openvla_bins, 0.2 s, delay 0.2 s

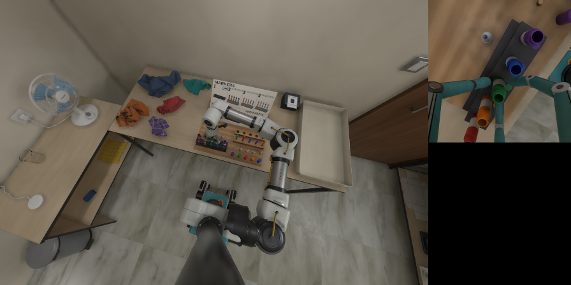R -14 -20 989, 0 36 93, -26 90 -35, 33, tips 0 -23 199, 20 12 199, -20 11 199. Base. Camera 999, 0 -36 -93

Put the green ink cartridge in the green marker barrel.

136 119 107 128 128 128 48 128 128 128 128 128 128 128 128 128 128 128 128
